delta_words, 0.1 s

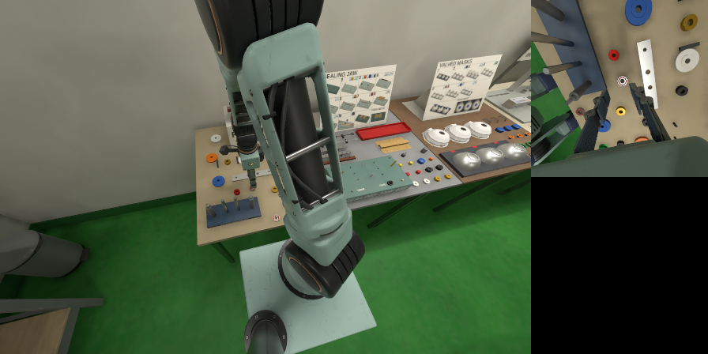R -56 608 399, 1 100 -2, -23 2 97, 46. Base. Camera 704, 0 83 56, 100 0 0

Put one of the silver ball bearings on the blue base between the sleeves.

R down 16 away 5 tipaway 0 B500500500
